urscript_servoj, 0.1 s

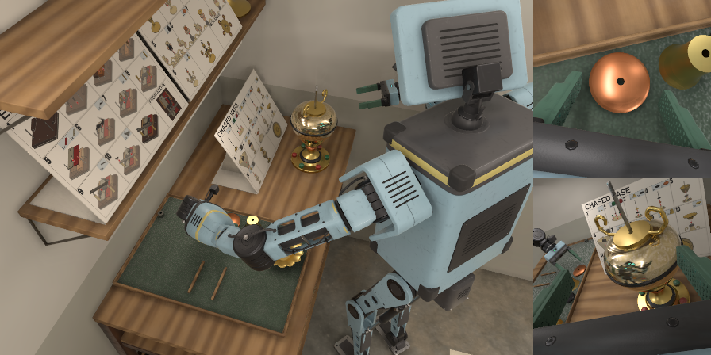R joints 33 36 -24 123 67 -49 -1, 462 -95 324, 53 81 -25, 79 -58 -20, 110. L joints 39 59 -40 60 108 -74 -96, 433 481 48, 14 -58 -80, -97 -24 1, 82. Torso joints 518. Base. Camera -439 818 1274, 58 -34 -74, -51 -86 -1
servoj([0.5800, 0.6282, -0.4183, 2.1467, 1.1696, -0.8633, -0.0130]) # right
rq_move(1) # right
servoj([0.6740, 1.0354, -0.6994, 1.0396, 1.8814, -1.2936, -1.6756]) # left
rq_move(65) # left
set_torso([0.518])
set_base([0.000, 0.000, 0.0000])

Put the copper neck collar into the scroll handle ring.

servoj([0.6719, 1.0254, -0.7016, 1.0380, 1.8757, -1.2845, -1.6739]) # left
set_base([0.000, 0.000, -0.0002])
